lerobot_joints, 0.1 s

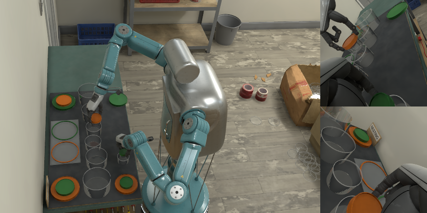R joints -61 147 66 111 75 -42 47, 505 -52 120, -1 2 -100, 75 66 0, 40, tips 13 8 124, 15 81 125, 6 45 63. L joints 47 56 -37 137 72 -75 4, 386 156 89, 1 -2 -100, -50 87 -2, 24, tips 15 -18 124, 16 -68 125, 6 -45 63. Torso joints 265. Base. Camera 565 1296 1515, -20 -69 -69, -98 19 10
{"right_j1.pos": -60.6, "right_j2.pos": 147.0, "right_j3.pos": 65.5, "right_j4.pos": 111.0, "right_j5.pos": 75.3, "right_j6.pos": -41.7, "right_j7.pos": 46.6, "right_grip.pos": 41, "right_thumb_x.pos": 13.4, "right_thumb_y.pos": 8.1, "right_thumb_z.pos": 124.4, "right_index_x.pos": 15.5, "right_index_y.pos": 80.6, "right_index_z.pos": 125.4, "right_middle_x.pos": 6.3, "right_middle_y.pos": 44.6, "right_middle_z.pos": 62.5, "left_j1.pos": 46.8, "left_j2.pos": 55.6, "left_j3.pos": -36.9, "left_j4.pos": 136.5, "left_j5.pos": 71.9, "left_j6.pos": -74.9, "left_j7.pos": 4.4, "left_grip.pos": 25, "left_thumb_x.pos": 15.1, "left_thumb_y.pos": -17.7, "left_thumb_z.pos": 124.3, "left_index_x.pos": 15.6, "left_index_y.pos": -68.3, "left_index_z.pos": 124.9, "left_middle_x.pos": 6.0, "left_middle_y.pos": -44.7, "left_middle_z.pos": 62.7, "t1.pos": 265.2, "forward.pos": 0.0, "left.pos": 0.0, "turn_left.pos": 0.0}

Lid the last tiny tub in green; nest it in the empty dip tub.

{"right_j1.pos": -66.1, "right_j2.pos": 146.6, "right_j3.pos": 70.8, "right_j4.pos": 109.9, "right_j5.pos": 71.4, "right_j6.pos": -45.6, "right_j7.pos": 46.9, "right_grip.pos": 26, "right_thumb_x.pos": 15.1, "right_thumb_y.pos": 35.9, "right_thumb_z.pos": 120.5, "right_index_x.pos": 17.4, "right_index_y.pos": 53.0, "right_index_z.pos": 119.4, "right_middle_x.pos": 6.3, "right_middle_y.pos": 44.7, "right_middle_z.pos": 62.5, "left_j1.pos": 46.5, "left_j2.pos": 55.5, "left_j3.pos": -37.1, "left_j4.pos": 136.3, "left_j5.pos": 71.7, "left_j6.pos": -74.7, "left_j7.pos": 4.2, "left_grip.pos": 9, "left_thumb_x.pos": 16.9, "left_thumb_y.pos": -44.4, "left_thumb_z.pos": 117.6, "left_index_x.pos": 18.9, "left_index_y.pos": -43.7, "left_index_z.pos": 116.2, "left_middle_x.pos": 6.0, "left_middle_y.pos": -44.8, "left_middle_z.pos": 62.6, "t1.pos": 267.5, "forward.pos": 0.0, "left.pos": 0.0, "turn_left.pos": 0.0}
